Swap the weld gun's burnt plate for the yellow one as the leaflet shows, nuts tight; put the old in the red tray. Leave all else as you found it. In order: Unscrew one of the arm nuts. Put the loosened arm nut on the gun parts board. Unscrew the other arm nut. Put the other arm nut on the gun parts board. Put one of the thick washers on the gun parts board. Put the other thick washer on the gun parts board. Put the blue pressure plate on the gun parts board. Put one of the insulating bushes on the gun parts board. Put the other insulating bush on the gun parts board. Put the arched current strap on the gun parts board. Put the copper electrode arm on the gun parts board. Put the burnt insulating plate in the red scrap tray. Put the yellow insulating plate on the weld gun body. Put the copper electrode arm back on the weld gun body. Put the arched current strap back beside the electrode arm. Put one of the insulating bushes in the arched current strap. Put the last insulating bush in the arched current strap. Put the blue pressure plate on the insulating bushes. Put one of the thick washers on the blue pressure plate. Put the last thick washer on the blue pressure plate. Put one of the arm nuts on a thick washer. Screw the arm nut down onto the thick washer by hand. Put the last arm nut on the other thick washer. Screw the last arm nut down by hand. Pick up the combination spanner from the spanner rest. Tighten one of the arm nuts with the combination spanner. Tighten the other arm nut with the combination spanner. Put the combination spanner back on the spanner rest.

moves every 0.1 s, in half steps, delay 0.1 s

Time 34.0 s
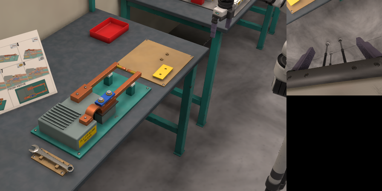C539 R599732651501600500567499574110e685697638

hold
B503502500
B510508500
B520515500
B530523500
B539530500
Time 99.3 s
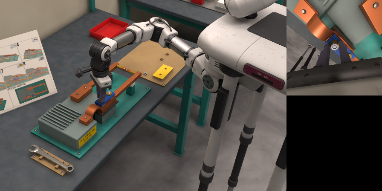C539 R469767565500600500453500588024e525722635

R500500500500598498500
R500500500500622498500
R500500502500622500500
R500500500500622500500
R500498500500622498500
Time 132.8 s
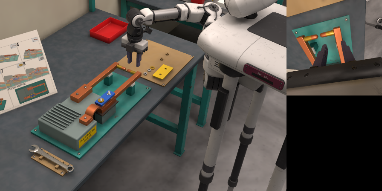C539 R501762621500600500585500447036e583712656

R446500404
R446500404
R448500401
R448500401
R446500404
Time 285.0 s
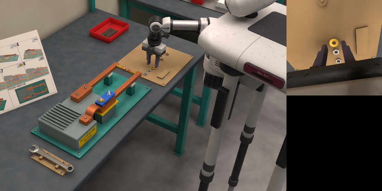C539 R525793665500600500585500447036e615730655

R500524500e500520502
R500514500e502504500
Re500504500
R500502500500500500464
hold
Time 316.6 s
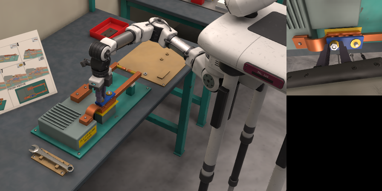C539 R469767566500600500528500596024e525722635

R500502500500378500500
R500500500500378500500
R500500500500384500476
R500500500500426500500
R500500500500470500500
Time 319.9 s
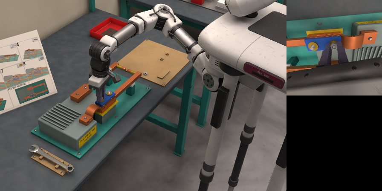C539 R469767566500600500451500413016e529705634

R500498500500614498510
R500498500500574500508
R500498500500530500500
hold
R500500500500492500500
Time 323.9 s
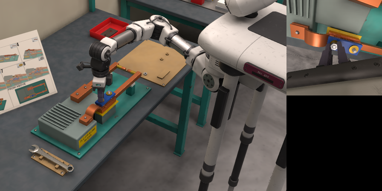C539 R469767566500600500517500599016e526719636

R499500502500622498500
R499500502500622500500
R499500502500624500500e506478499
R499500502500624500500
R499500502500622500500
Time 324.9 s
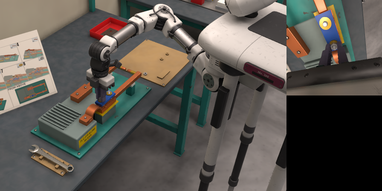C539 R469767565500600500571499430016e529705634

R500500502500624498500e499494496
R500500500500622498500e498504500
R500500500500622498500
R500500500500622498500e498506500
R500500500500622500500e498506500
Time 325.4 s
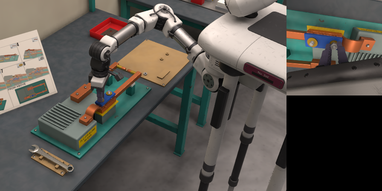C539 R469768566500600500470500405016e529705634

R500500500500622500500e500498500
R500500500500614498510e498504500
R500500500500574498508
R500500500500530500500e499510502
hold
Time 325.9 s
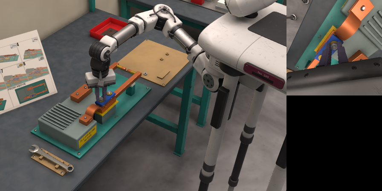C539 R469768566500600500405500470016e529706634

R500500500
hold
hold
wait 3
R500500500500452500500
R500500500500404500500
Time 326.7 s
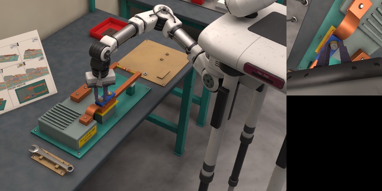C539 R469767566500600500405500470024e528707634

R500500500500380500500
R500500500500378500500
R500500500500376500500
R500500500500376502500
R500500500500378502500
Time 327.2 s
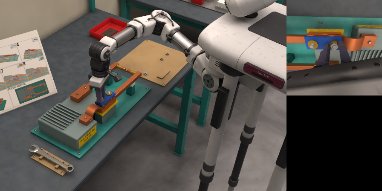C539 R469767566500600500481500402024e527713635

R502500500500378500500
R500500500500378500500
R500502500500378500500
R500500500500378500500
R500500500500378502500e494526499
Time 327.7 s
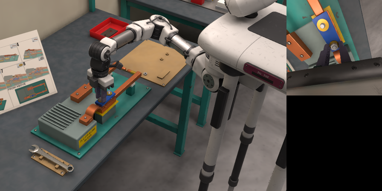C539 R469767566500600500578500437024e525719636

R500500500500378502500
R500500500500378500500e502494501
R500498500500378500500
R500498500500378500500
R500502500500376500500
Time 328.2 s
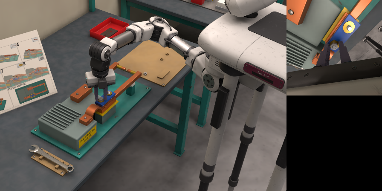C539 R469767566500600500592500540024e525721636

R500502500500376500500e500506502
R500500500500378500500e504482501
R500498500500378500500
R500498500500378500500
R500502500500378500500
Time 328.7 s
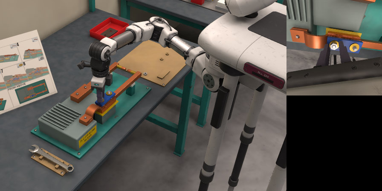C539 R469767566500600500507500600024e525722635

R500500500500378500500
R500500500500384500476
R500500500500426500500
R500500500500470500500
hold
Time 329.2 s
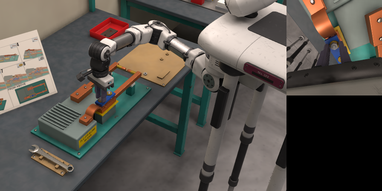C539 R469767566500600500428500570024e524726635

hold
hold
R500500500500508500500
R500500500500550500500
R500500500500594500500
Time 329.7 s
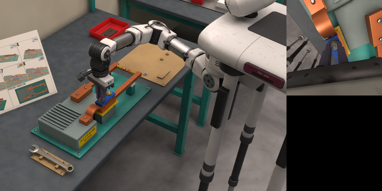C539 R469767566500600500431500572016e524726635

R500500500500618500500
R500500500500622500500
R500500500500622500500
R498500500500622500500
R498500500500622500500
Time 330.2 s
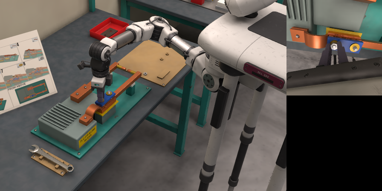C539 R470767566500600500528500596016e525721636

R499500502500624500500
R500500502500626500500
R500500500500626498500
R500500500500624498500
R500500500500624500500e505478497
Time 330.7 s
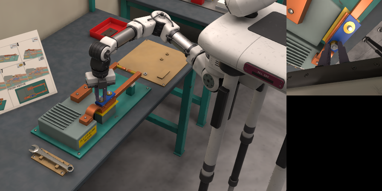C539 R469767566500600500598500520019e527715635

R500500500500624500500
R500498500500624500500
R498498500500624500500
R498498500500624500500
R498500500500624500500e503484497
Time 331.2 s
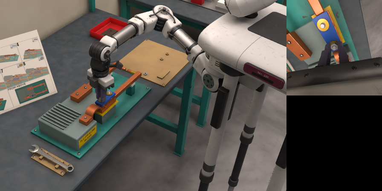C539 R470767566500600500563500423018e528707634

R498500500500624500500e500502502
R498500500500624500500
R500500500500624500500e500504502
R500500502500624500500e500502502
R500500500500622500500e500498500
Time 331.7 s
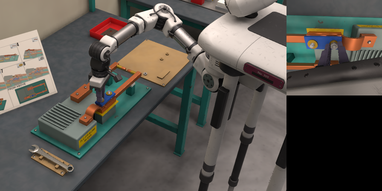C539 R469767566500600500460500408018e529705634

R500500500500622498500e498504500
R502500500500616498500
R500500500500576500500
R500500500500532500500
hold
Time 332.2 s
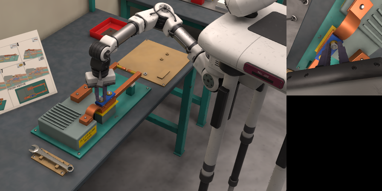C539 R469767566500600500404500471018e529704633

hold
R500500500500500500510
R500500500500500500506
hold
hold
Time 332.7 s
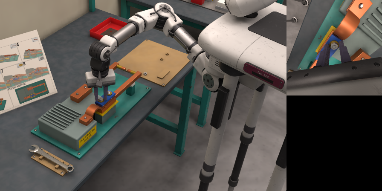C539 R469767566500600500404500472028e529704633

hold
hold
R500500500500502500500
R500500500500518500500
R500500498500536500500
R500500498500546500500e501492498
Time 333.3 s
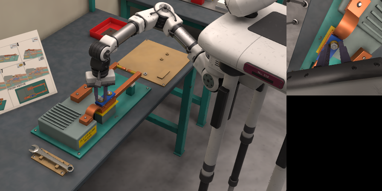C539 R469767566500600500402500480024e529704633

R500500500500544500476
R500500500500528500500
hold
hold
R500500500
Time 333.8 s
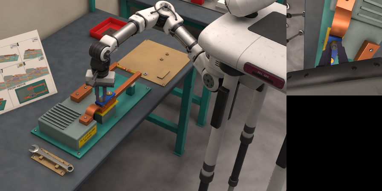C539 R470768566500600500400500505016e530702633

hold
R500500500500492500500
R500500500500454500500
R500500500500410500500
R500500500500386500500
R500500500500382500500
R500500500500382500500
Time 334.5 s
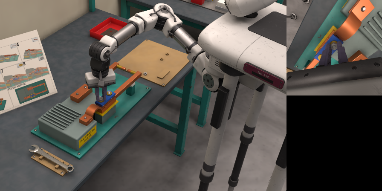C539 R470767566500600500410500455016e529706634

R500500500500382502500
R502500500500382502500
R502500500500382500500
R502500500500382500500
R502500500500390500518e492530502
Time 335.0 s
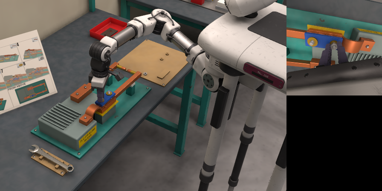C539 R469767566500600500494500400016e527713635

R502500500500428500500
hold
hold
hold
hold
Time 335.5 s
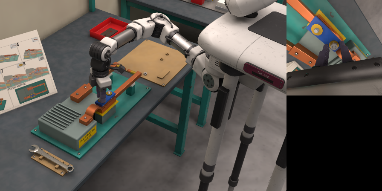C539 R470767565500600500545500411034e526717635

R500502500
R500506500
R500510500500500500466
R500508500
R500504500
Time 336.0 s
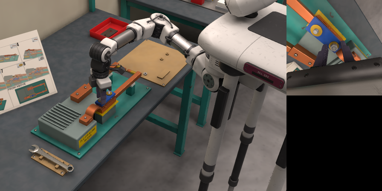C539 R470769565500600500545500411034e526717636

hold
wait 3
R498502500
R498504500
R500504502
hold
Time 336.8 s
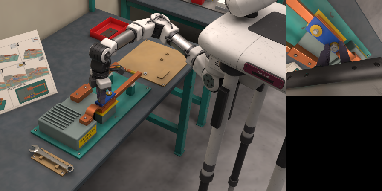C539 R470769566500600500545500411023e526718636

R499504502
R496504501
R498504499
R499504496
R501504496
R503504497
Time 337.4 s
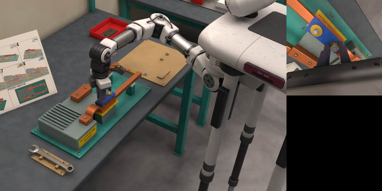C539 R470769566500600501545500411023e526718635

R502504500
R500504502
hold
R500502500500500498511
hold
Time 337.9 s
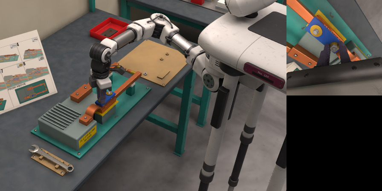C539 R470769566500600500545500411023e526718636

hold
hold
hold
hold
R499500502500496500500
R500500502500476500500
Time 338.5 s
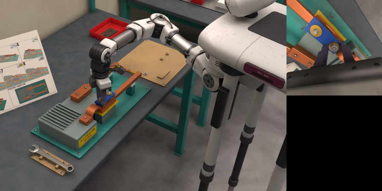C539 R470769566501600500545500411034e526718636

R500500500498452500500
R500500498498424500500
R500498500500404502500
R500498500500392502500
R500498500500390500500
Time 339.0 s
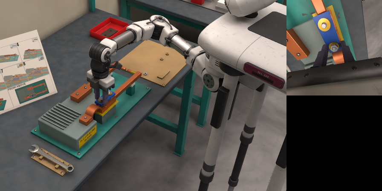C539 R470769566500600500582500443034e526720636

R500498500500392500500
R500498500500392500500
R500498500500390500500
R500498500500390500500e502488500
R500498500500392502500
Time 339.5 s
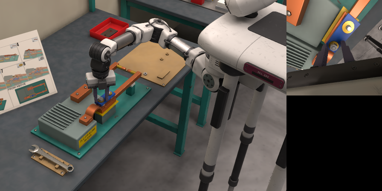C539 R470768566500600500593500536034e525724636

R500498500500392502500
R500498500500392500500
R498498500500390500500e498504499
R500498500500390500500e504482501
R500498500500394500500
